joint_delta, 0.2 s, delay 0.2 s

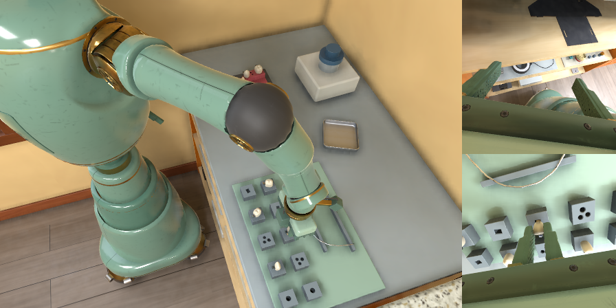R joints 12 110 -80 102 120 -24 18, 122 -611 948, 0 0 -100, -55 -84 0, 15. L joints -11 21 -36 97 -143 39 -53, 267 32 804, 32 -69 -65, -86 -50 11, 110. Torso joints 463. Base. Camera -229 -713 1787, 42 36 -83, 64 -77 -1

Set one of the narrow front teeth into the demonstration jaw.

R518540499525529477486485
